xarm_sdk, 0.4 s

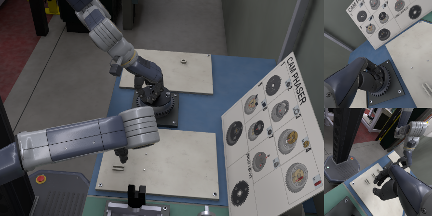R 388 -239 114, 1 1 -100, -34 94 0, 10, tips 15 35 125, 23 59 125, 6 60 125, -10 40 66, -21 39 60. L 429 20 71, 0 0 -100, -99 -11 0, 3, tips 16 -37 124, 24 -54 125, 6 -55 125, -10 -41 64, -21 -40 58. Base. Camera 487 -793 802, -1 73 -69, 100 6 4
right.set_servo_cartesian([387.6, -238.6, 113.7, 179.8, 0.4, -160.1])
right.set_gripper_position(88)
right.move_thumb(14.8, 34.6, 124.7)
right.move_index(23.4, 59.3, 125.4)
right.move_middle(6.3, 59.8, 125.5)
right.move_ring(-9.5, 40.1, 65.8)
right.move_little(-21.0, 38.8, 59.8)
left.set_servo_cartesian([429.0, 19.7, 71.2, -179.8, 0.1, -83.5])
left.set_gripper_position(27)
left.move_thumb(15.9, -36.5, 124.3)
left.move_index(23.7, -53.7, 125.3)
left.move_middle(5.9, -55.5, 125.0)
left.move_ring(-9.5, -40.5, 64.4)
left.move_little(-21.1, -39.5, 58.4)
base.move(0.0, 0.0, 0.0)

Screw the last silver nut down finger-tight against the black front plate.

right.set_servo_cartesian([387.8, -237.5, 113.7, 179.9, 0.3, -160.1])
right.set_gripper_position(93)
right.move_thumb(15.0, 35.3, 124.7)
right.move_middle(6.4, 59.7, 125.5)
right.move_ring(-9.6, 40.2, 65.3)
right.move_little(-20.8, 38.7, 59.9)
left.set_servo_cartesian([428.7, 21.7, 70.3, -179.9, 0.2, -134.0])
left.set_gripper_position(0)
left.move_thumb(16.4, -54.0, 117.7)
left.move_index(22.0, -47.0, 121.9)
left.move_middle(6.1, -46.8, 121.3)
left.move_ring(-9.5, -40.5, 60.7)
left.move_little(-20.3, -39.5, 54.9)
base.move(-0.1, 0.0, 0.0)
